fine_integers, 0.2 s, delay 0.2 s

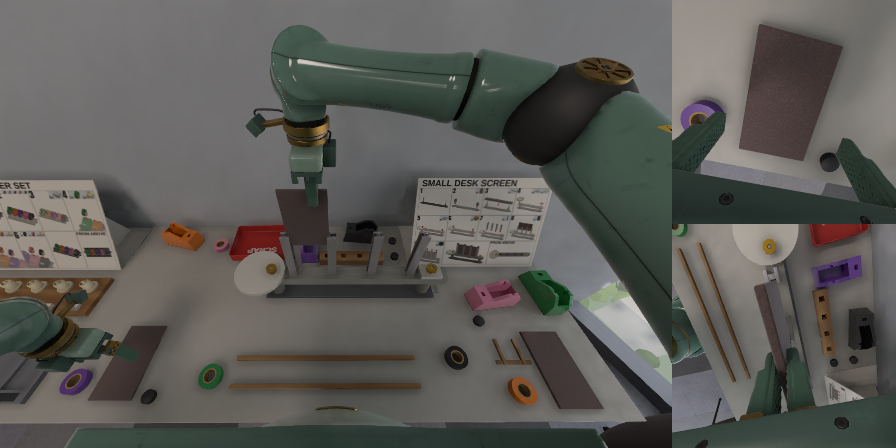R 460 46 384, 0 0 -100, 100 0 0, 7. L 250 530 84, 0 -1 -100, 1 -100 1, 110. Base. Head 0 47. Camera 122 1 670, 68 0 -73, 0 -100 0
45954,4616,38360,-22202,-22132,-4,722,25015,52985,8368,31362,165,-62,11000,0,0,0,8,8205

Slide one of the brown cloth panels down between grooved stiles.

45880,4551,30868,-22183,-22138,-16,0,25017,52956,8380,31364,165,-65,11000,0,-3,0,4,8199
